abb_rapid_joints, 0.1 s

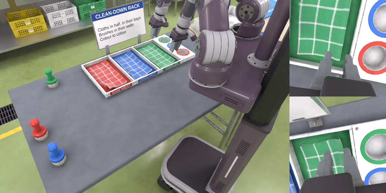R joints 9 55 19 69 11 24 0, 584 -252 85, 22 4 -98, -30 -95 -11, 22. L joints -53 54 24 64 -21 34 52, 401 -192 85, 22 4 -97, -31 -95 -11, 24. Torso joints 780. Base. Camera -107 786 758, 42 -58 -70, -80 -60 1
T_ROB_R: MoveAbsJ [8.7,55.1,19.4,69.5,10.7,24.3,0.5], vmax, fine, tool0;
T_ROB_R: g_MoveTo 22.5;
T_ROB_L: MoveAbsJ [-53.3,53.8,24.3,64.1,-21.3,33.6,51.9], vmax, fine, tool0;
T_ROB_L: g_MoveTo 23.7;
Set_torso [780.0];
Set_base [0.0,0.0,0.0];

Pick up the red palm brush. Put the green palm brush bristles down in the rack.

T_ROB_R: MoveAbsJ [8.6,55.2,19.4,69.4,10.3,24.3,0.8], vmax, fine, tool0;
T_ROB_L: MoveAbsJ [-53.3,53.9,24.2,64.0,-21.1,33.9,51.8], vmax, fine, tool0;
Set_base [0.0,-0.2,0.0];
